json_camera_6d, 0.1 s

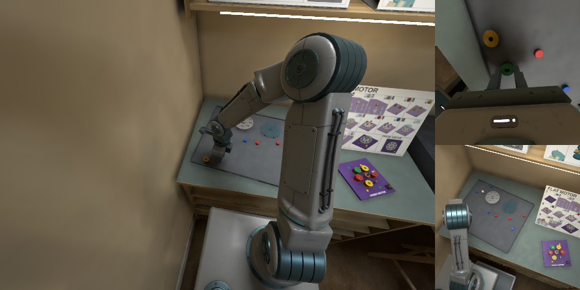R 16 57 766, 0 60 80, 37 -74 56, 27. Base. Camera 683, 0 -60 -80
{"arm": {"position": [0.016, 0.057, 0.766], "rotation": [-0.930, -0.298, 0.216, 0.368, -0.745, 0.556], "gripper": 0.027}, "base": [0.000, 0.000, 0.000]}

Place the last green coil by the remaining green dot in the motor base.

{"arm": {"position": [0.022, 0.042, 0.742], "rotation": [-0.930, -0.298, 0.216, 0.368, -0.745, 0.557], "gripper": 0.022}, "base": [0.000, 0.000, 0.000]}
